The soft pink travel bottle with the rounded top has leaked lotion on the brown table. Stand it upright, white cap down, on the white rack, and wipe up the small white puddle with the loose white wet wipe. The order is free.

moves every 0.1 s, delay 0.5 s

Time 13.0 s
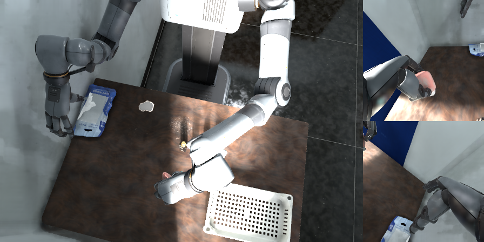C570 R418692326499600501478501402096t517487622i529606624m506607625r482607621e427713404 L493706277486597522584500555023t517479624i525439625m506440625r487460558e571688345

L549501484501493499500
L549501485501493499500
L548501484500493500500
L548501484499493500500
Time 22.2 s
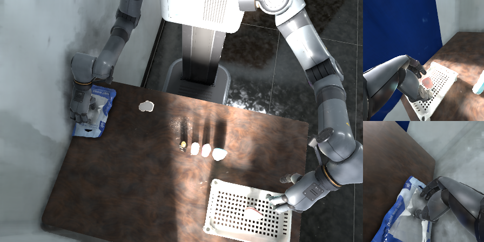C570 R409746349493600501469499405037t517520623i526573625m506573624r485574621e443728452 L569694272479596516561500579048t517486624i526421625m506421625r487460567e613687360

Rt500506500i499493500m500495500r500494500
Rt500507499i499493499m500495500r500494500
Ri499492499m500495500r501494500
Rt501502499i500497499m500495500r501494500
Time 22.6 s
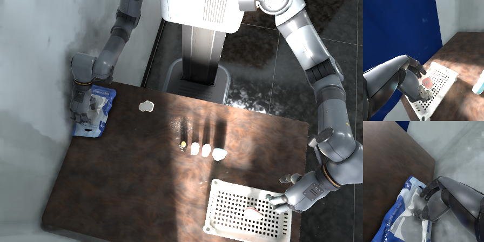C570 R409746349493600501469499405033t517521624i526570625m506571625r485571621e443728452 L569694272479596516561500579048t517486624i526421625m506421625r487460567e613687360

Rm500495500r501494500
Rm500495500r501494500
Rt501502500m500495500r501494500
Rm500494500r501494499
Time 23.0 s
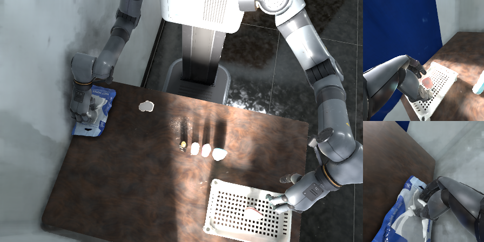C570 R409746349493600501469499405027t516523624i525566625m506566625r486565621e443728452 L569694272479596516561500579048t517486624i526421625m506421625r487460567e613687360

Rm500494499r501494499
Rt500504500m500498499r500501500
Rt501509499i500498500m500497499
Rt501513498i500495499m500496498
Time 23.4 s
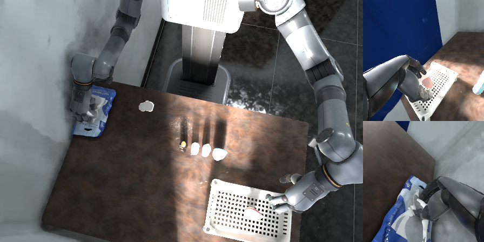C570 R409746349493600501469499405025t516522623i525565625m506562625r486558622e443728452 L569694272479596516561500579048t517486624i526421625m506421625r487460567e613687360

Rt501514497i500494499m500495498r500501500
R500502502m500495498
R501494503t501510498i500496499m500496499r500499500
R502485504
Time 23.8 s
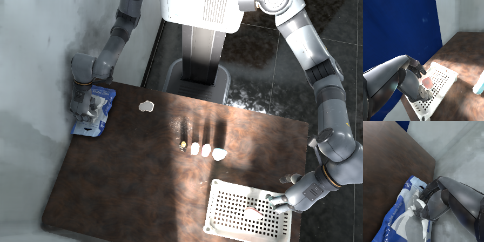C570 R409746349493600501469499405023t516523624i525564624m506560625r487554621e443728452 L569694272479596516561500579048t517486624i526421625m506421625r487460567e613687360

R504473505i500497499m500498500r500498500
R509466507t500504499i500498500m500498500r500498500
R517466508i500498500m500497500
R526473508502500499500i500498500r500498500
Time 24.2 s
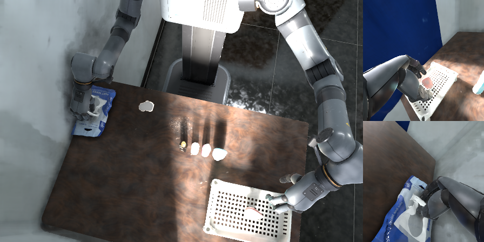C570 R409746350493600502469499405010t517531622i525560624m506556624r487555621e443728452 L569694272479596516561500579048t517486624i526421625m506421625r487460567e613687360

R536483506504500497500t499493503i500504502m500501501
R543493504506500496500t499497503i500500502m500497501r500495500
R537499503505500496500t500500502i500498501m500499501r500499500
R519500501t500505500i499494500r500501500
